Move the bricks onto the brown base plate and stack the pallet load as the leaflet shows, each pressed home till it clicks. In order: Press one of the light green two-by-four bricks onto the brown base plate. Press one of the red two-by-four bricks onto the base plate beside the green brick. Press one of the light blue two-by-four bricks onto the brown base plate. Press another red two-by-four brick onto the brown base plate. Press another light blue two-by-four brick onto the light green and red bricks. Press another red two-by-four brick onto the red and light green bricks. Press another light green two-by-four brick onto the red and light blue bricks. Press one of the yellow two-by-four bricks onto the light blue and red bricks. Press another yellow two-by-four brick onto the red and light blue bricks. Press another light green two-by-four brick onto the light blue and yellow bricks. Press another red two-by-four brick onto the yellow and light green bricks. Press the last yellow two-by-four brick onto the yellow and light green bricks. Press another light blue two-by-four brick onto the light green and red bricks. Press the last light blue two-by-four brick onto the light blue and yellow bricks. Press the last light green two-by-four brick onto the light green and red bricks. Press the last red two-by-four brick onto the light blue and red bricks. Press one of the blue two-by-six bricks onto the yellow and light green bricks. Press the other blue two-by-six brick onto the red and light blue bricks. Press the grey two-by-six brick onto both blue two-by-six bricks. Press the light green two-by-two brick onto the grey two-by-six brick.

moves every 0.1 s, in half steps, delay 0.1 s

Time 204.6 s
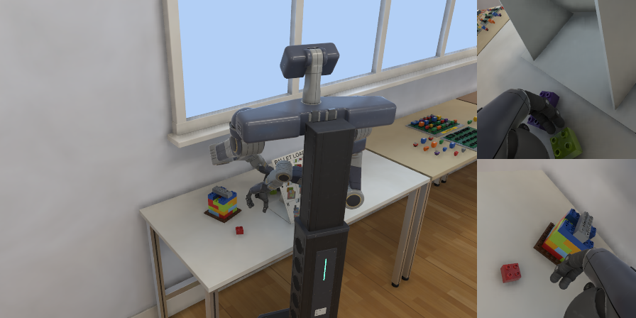C527 R518753630500600500421500561052t515513624i524580625m506580625r490540566l479539560e612731616 L541779709501600499403500476037t515480624i524428626m507429625r490460566l478460559e480696645

Lt500496500i500506500m500505500
Lt500496500i500506500m500505500
Lt500496500i500506500m500505500
Lt500495499i500503499m500502499
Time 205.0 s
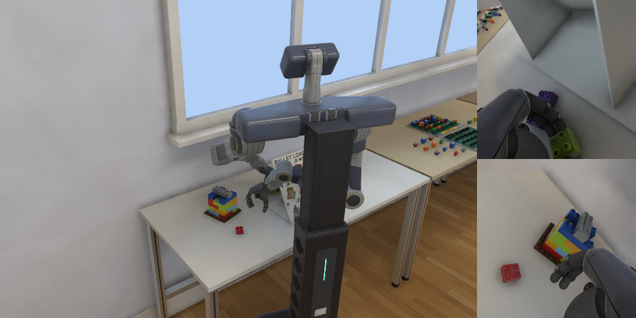C527 R518753630500600500421500561052t515513624i524580625m506580625r490540566l479539560e612731616 L541779709500600500403500476029t515478625i524434626m507434626r490460566l478460559e480696645

Lt501481495i499508497m499507497r500500498l501500498
Lt503469489i498514495m499512494r500500497
L497494495t504466488i497516495m499515494r500500497l501500497
L480472484500494500500i497518494m499516493r500500497e457484490
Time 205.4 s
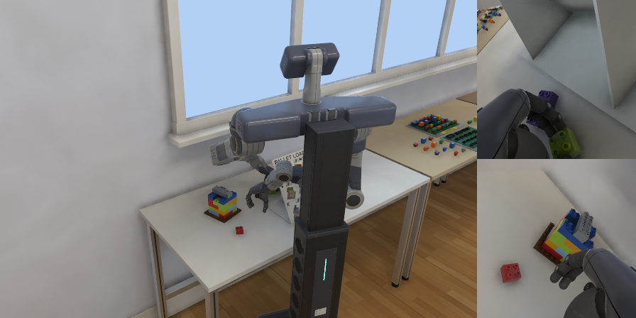C527 R518753630500600500421500561052t515513624i524580625m506580625r490540566l479539560e612731616 L541778709500600500403500476026t515475624i524434625m506434625r490460563l479460557e479696644

L455448469500486500500r500500497l500500498e416470472
L432436452500478500500r500500497l500500498e393464451
L417436439500474500500t503467487m500515494r500500497l500500498e390458434
L412436436500474500500e397454423
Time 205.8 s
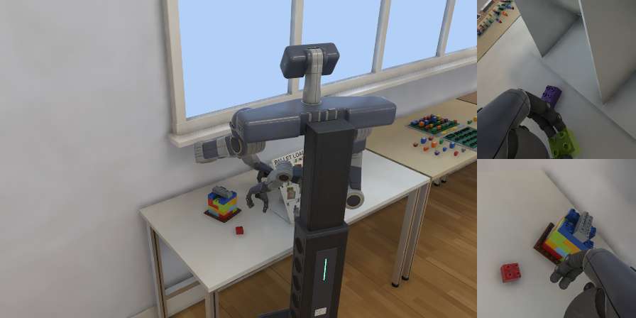C527 R518753630500600500421500561052t515513624i524580625m506580625r490540566l479539560e612731616 L526766700500600501408500461026t515475624i523435625m506434625r490460560l479460554e457688634

L414436436498472499500r500499498l500499498e411450419
L414438436498472499500e422446414
L413436438498474499500
L413436438498474499500r500499498l500499498
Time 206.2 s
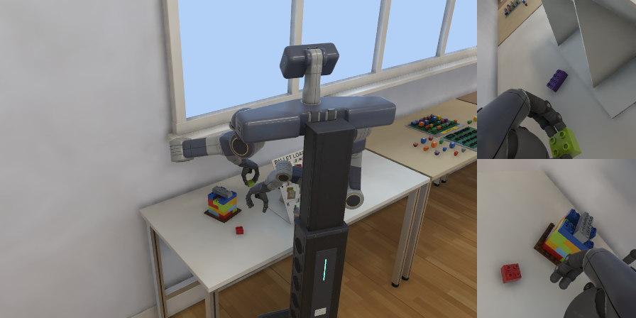C527 R518753630500600500421500561052t515513624i524580625m506580625r490540566l479539560e612731616 L507752686501600501418501443026t515475624i524435625m507434625r490459558l478459552e439677614

L411440438498472501500e455446394
L408450435498470501500e469452389
L410466435499472502500r499498499e482464387
L427494448500478500500e494484409
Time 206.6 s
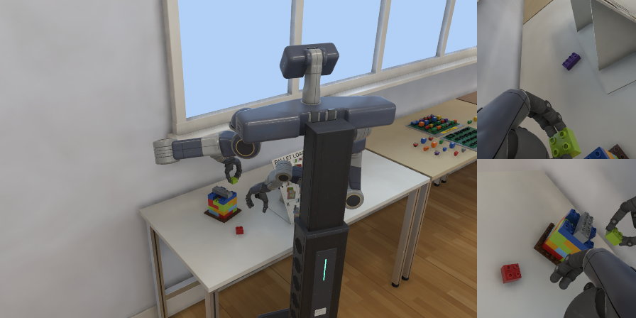C527 R518754630500600500421500561052t515513624i524580625m506580625r490540566l479539560e612731616 L486741672500600501433501426026t515475624i524435625m507434625r490458556l478458551e432667589

R502498499 L451518466498484499500
L478524483
L495518496
hold
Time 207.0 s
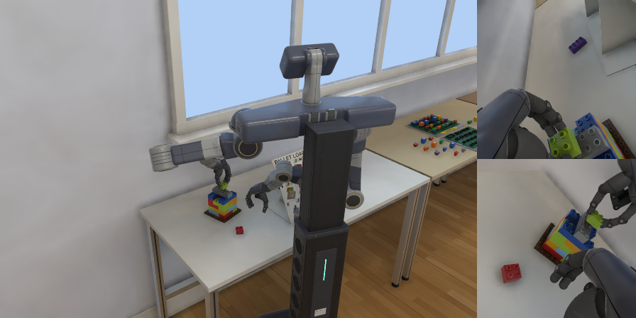C527 R518753630500600500421500561052t515513624i524580625m506580625r490540566l479539560e612731616 L479746667501600500439500421026t515475624i524435625m507434625r490457556l478458551e432668581

L502500499
hold
hold
L499504498
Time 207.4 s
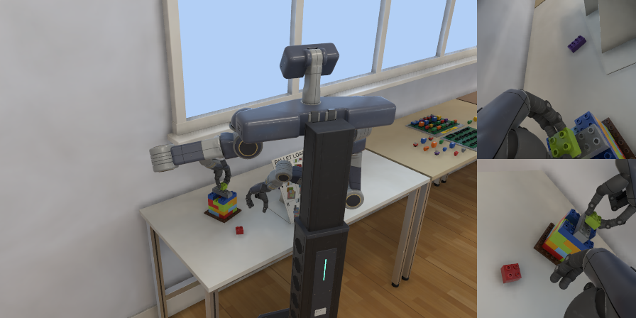C527 R518753630500600500421500561052t515513624i524580625m506580625r490540566l479539560e612731616 L479746667500600500438500421026t515475624i524435625m507434625r490457556l478458551e432668581

L496510499
L499510498
L502506499
L502504499
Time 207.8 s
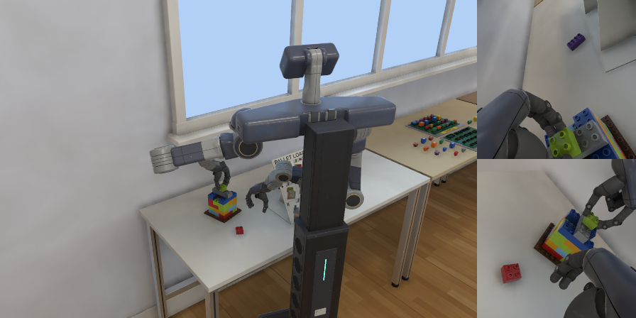C527 R518753630500600500421500561052t515513624i524580625m506580625r490540566l479539560e612731616 L478748667501600500438500421026t515475624i524435625m507434625r490457556l478458551e433670581

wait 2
L504502499
hold
L504502501t505467487
L504504501
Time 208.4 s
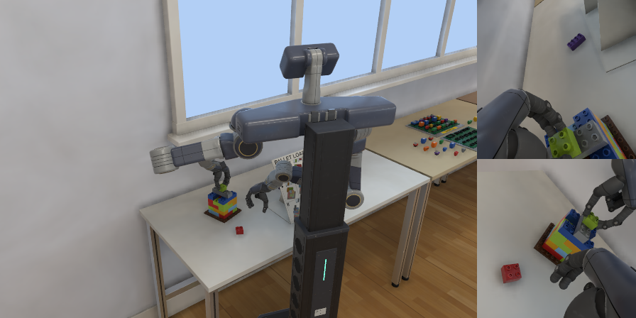C527 R518753630500600500421500561052t515513624i524580625m506580625r490540566l479539560e612731616 L478748667501600500438500421026t515475624i524435625m507434625r490457556l478458551e433670581

L504510499
L504516499
L502524499
L504526499
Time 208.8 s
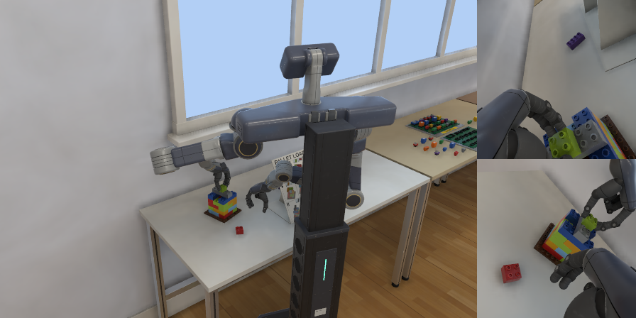C527 R518753629500600500421500561052t515513624i524580625m506580625r490540566l479539560e612731616 L479749667501600500438501421026t515476624i523436625m507435624r490457556l478458551e433671581

L502526499t503466488
hold
hold
L502508499t502482496i499508498m499507498
L502498499t501500500i500501500m500501500
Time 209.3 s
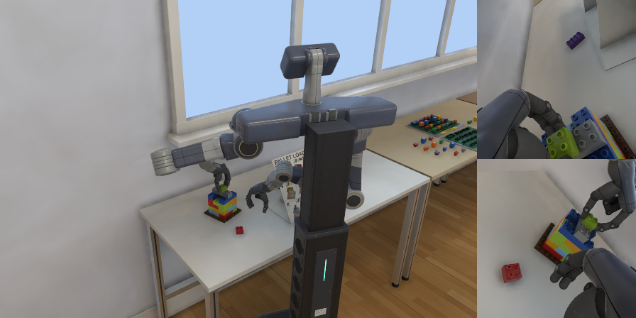C527 R518753629500600500421500561052t515513624i524580625m506580625r490540566l479539560e612731616 L479750667500600500438501421026t515476624i523436625m507435624r490457556l478458551e433672581

L502496499t500501500i500499500m500499500
L501492498t500502500i500497500m500497500e498490499
L499464496t500502500i500496500m500496500e495474495
L495436495t500506500i500491500m500492500r500501502l500501501e495462488
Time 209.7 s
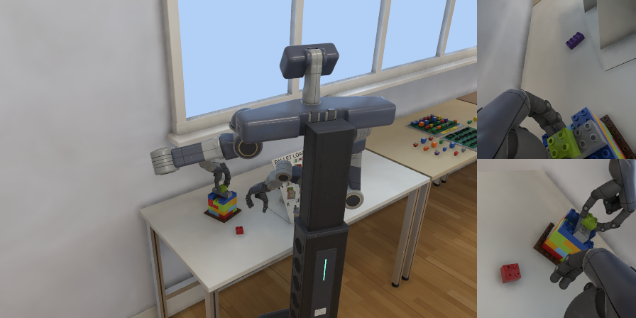C527 R517753630500600500421500561052t515513624i524580625m506580625r490540566l479539560e612731616 L478748667501600499438500421031t515479624i523433625m507433624r490457556l478458551e432669581

L474430491t500509500i500488500m500488501r501503503l501502505e498466470
L446436485t500506500r500502506l500501504e502474455
L420456475i500495500r500501504l501502504e509494446
L400476470l501501504e512506449
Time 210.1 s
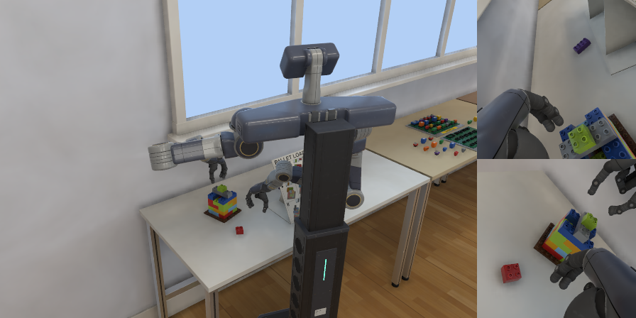C527 R518753630500600500421500561052t515513624i524580625m506580625r490540566l479539560e612731616 L470734665500600500438500421051t515487624i523421625m507421625r490460560l478460555e433663572

L396486471r500500502l501501504e512510458
L400490472r500500502e509512474
L410496473r500500502e507512481
L422500476r500500502e505508491
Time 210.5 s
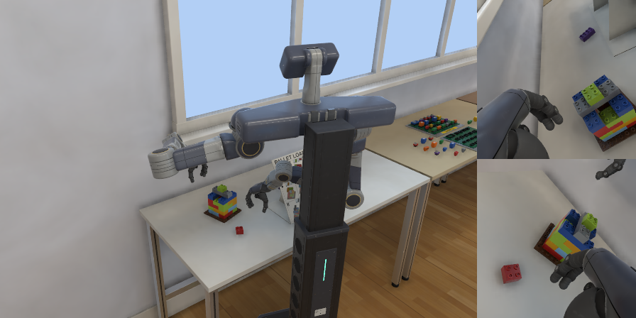C527 R517753630500600500421500561052t515513624i524580625m506580625r490540566l479539560e612731616 L447731658501600500438500421052t515487624i523420625m507420625r490460563l479461559e435666564

L435500482r500500502e500502500
L449502484r500500502
L472500490
hold
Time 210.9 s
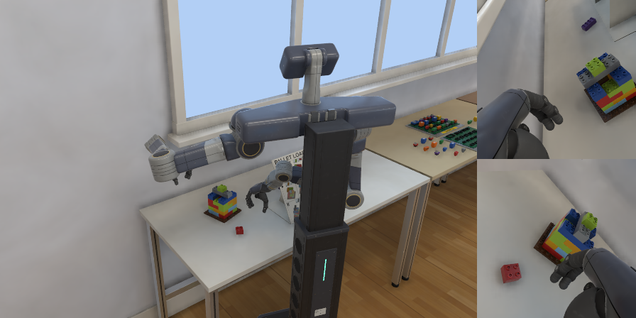C527 R518753630500600500421500561052t515513624i524580625m506580625r490540566l479539560e612731616 L434732655501600500438500421052t515487624i523420625m507420625r490460565l479461559e436667564

hold
hold
hold
hold
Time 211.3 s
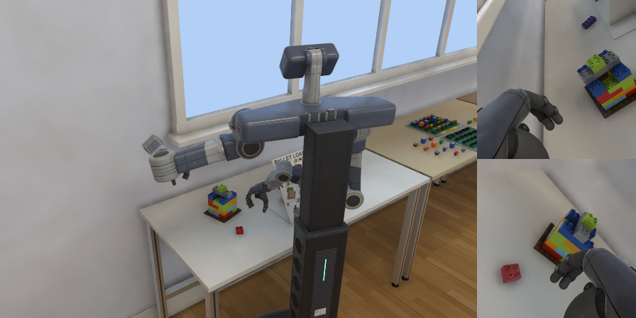C527 R518753630500600500421500561052t515513624i524580625m506580625r490540566l479539560e612731616 L433732654501600500438500421052t515487624i523420625m507420625r490460566l479461559e436667564

hold
hold
hold
hold
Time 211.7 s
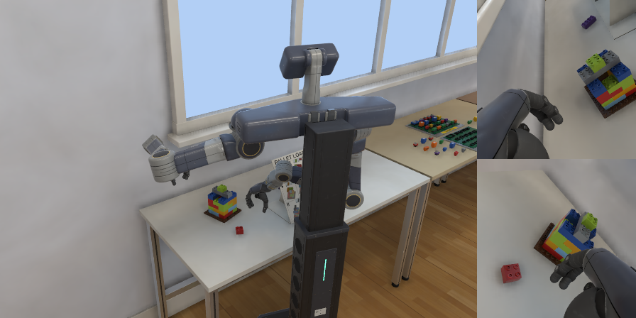C527 R518753630500600500421500561052t515513624i524580625m506580625r490540566l479539560e612731616 L433732654501600500438500421052t515487624i523420625m507420625r490460566l479461559e436667564

hold
hold
hold
hold
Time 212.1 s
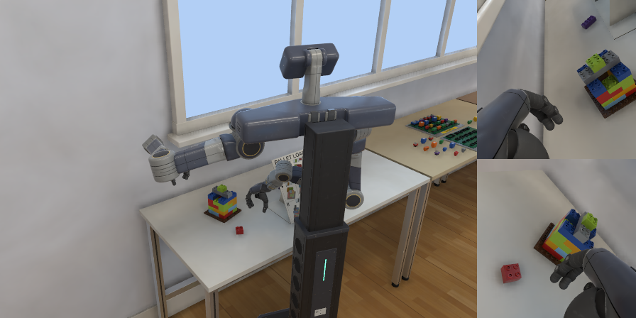C527 R518753630500600500421500561052t515513624i524580625m506580625r490540566l479539560e612731616 L433732654501600500438500421052t515487624i523420625m507420625r490460566l479461559e436667564

done
